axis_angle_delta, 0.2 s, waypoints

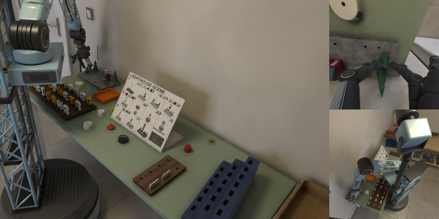R 276 631 81, 13 17 -98, -59 80 6, 33, tips 0 -29 175, 30 119 161, 0 27 178, -30 122 159. Base. Camera 331 -1312 951, 24 81 -54, 97 -24 8

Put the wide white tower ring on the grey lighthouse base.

position: -1.0 -1.1 1.6; rotation: 0.19 -0.28 -0.94 7.4; gripper: 3.2; thumb: 0.0 0.0 0.0; index: 0.0 0.5 -0.4; middle: 0.0 -0.1 0.0; ring: 0.0 0.1 -0.2
base: 0.0 0.0 0.0
